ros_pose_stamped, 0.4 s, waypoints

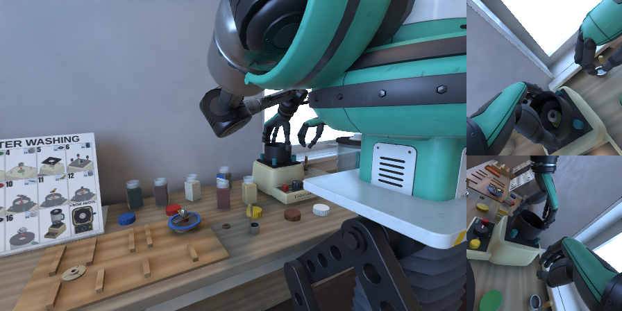R 540 -271 150, 12 24 -96, 42 87 26, 10, tips 15 35 124, 21 59 125, 4 60 125, -12 60 122, -27 62 109. L 523 -119 165, -1 4 -100, -100 2 1, 96, tips 15 12 123, 21 -101 125, 4 -102 125, -12 -98 122, -27 -95 107. Base. Camera -214 372 343, 90 -36 -24, -38 -92 -3
right_pose: {position: {x: 0.5396, y: -0.2708, z: 0.1499}, orientation: {x: 0.223, y: 0.966, z: 0.130, w: 0.031}}
right_gripper: {position: 0.0096}
right_thumb: {thumb_x: 0.0152, thumb_y: 0.0347, thumb_z: 0.1244}
right_index: {index_x: 0.0208, index_y: 0.0590, index_z: 0.1253}
right_middle: {middle_x: 0.0038, middle_y: 0.0596, middle_z: 0.1253}
right_ring: {ring_x: -0.0123, ring_y: 0.0598, ring_z: 0.1220}
right_little: {little_x: -0.0272, little_y: 0.0616, little_z: 0.1092}
left_pose: {position: {x: 0.5232, y: -0.1194, z: 0.1650}, orientation: {x: -0.700, y: 0.714, z: 0.016, w: 0.012}}
left_gripper: {position: 0.0960}
left_thumb: {thumb_x: 0.0148, thumb_y: 0.0118, thumb_z: 0.1226}
left_index: {index_x: 0.0210, index_y: -0.1010, index_z: 0.1250}
left_middle: {middle_x: 0.0042, middle_y: -0.1020, middle_z: 0.1250}
left_ring: {ring_x: -0.0119, ring_y: -0.0980, ring_z: 0.1216}
left_little: {little_x: -0.0273, little_y: -0.0948, little_z: 0.1071}
base: {forward: 0.0000, left: 0.0000, turn_left: 0.000}

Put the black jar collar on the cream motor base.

right_pose: {position: {x: 0.5394, y: -0.2706, z: 0.1501}, orientation: {x: 0.223, y: 0.966, z: 0.129, w: 0.031}}
right_gripper: {position: 0.0098}
right_thumb: {thumb_x: 0.0151, thumb_y: 0.0347, thumb_z: 0.1245}
right_index: {index_x: 0.0208, index_y: 0.0591, index_z: 0.1250}
right_middle: {middle_x: 0.0038, middle_y: 0.0594, middle_z: 0.1250}
right_ring: {ring_x: -0.0124, ring_y: 0.0598, ring_z: 0.1221}
right_little: {little_x: -0.0273, little_y: 0.0615, little_z: 0.1092}
left_pose: {position: {x: 0.5225, y: -0.1195, z: 0.1579}, orientation: {x: -0.700, y: 0.714, z: 0.016, w: 0.012}}
left_gripper: {position: 0.0833}
left_thumb: {thumb_x: 0.0148, thumb_y: -0.0043, thumb_z: 0.1256}
left_index: {index_x: 0.0201, index_y: -0.0917, index_z: 0.1270}
left_middle: {middle_x: 0.0048, middle_y: -0.0968, middle_z: 0.1255}
left_ring: {ring_x: -0.0119, ring_y: -0.0950, ring_z: 0.1226}
left_little: {little_x: -0.0273, little_y: -0.0965, little_z: 0.1063}
